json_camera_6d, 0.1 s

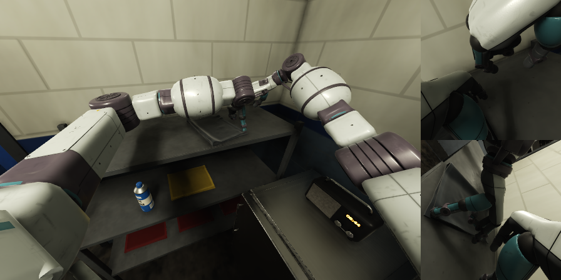R 211 -195 761, -12 41 91, -99 -5 -11, 31, tips 21 23 153, 22 94 155, 9 54 93. L 147 -93 755, 21 73 65, 33 57 -75, 85, tips 21 14 152, 22 -129 153, 8 -54 93. Head 25 33. Camera 1562, 0 -84 -54
{"right": {"position": [0.211, -0.195, 0.761], "rotation": [-0.004, 0.912, -0.411, -0.993, -0.051, -0.106], "gripper": 0.031, "thumb": [0.021, 0.023, 0.153], "index": [0.022, 0.094, 0.155], "middle": [0.009, 0.054, 0.093]}, "left": {"position": [0.147, -0.093, 0.755], "rotation": [0.922, -0.369, 0.119, 0.326, 0.573, -0.752], "gripper": 0.085, "thumb": [0.021, 0.014, 0.152], "index": [0.022, -0.129, 0.153], "middle": [0.008, -0.054, 0.093]}, "head": [0.436, 0.576]}

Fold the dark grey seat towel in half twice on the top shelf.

{"right": {"position": [0.211, -0.195, 0.761], "rotation": [-0.003, 0.912, -0.411, -0.993, -0.051, -0.106], "gripper": 0.031, "thumb": [0.021, 0.023, 0.153], "index": [0.022, 0.093, 0.154], "middle": [0.009, 0.054, 0.093]}, "left": {"position": [0.145, -0.097, 0.753], "rotation": [0.922, -0.369, 0.119, 0.326, 0.573, -0.752], "gripper": 0.085, "thumb": [0.021, 0.013, 0.152], "index": [0.022, -0.129, 0.153], "middle": [0.008, -0.054, 0.093]}, "head": [0.435, 0.576]}
